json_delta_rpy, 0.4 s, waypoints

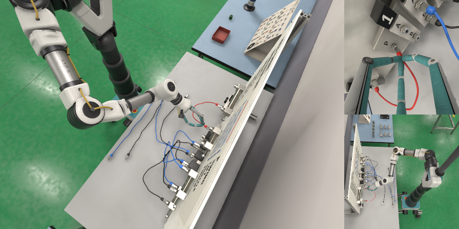R 657 -18 128, 75 11 -65, -65 -9 -76, 0, tips 0 -4 198, 5 3 198, -6 2 198. Base. Camera 709 -396 1038, -22 33 -92, 81 59 2

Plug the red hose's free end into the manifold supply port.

{"arm": {"position": {"x": 6.8, "y": -1.2, "z": -8.2}, "rotation": {"roll": 0.5, "pitch": -10.5, "yaw": 0.7}, "grip": 0.10, "thumb": {"thumb_x": 0.0, "thumb_y": 14.4, "thumb_z": -6.2}, "index": {"index_x": -19.8, "index_y": -11.3, "index_z": -9.9}, "middle": {"middle_x": 20.9, "middle_y": -10.6, "middle_z": -9.9}}, "base": {"forward": 0.1, "left": -0.1, "turn_left": 0.0}}
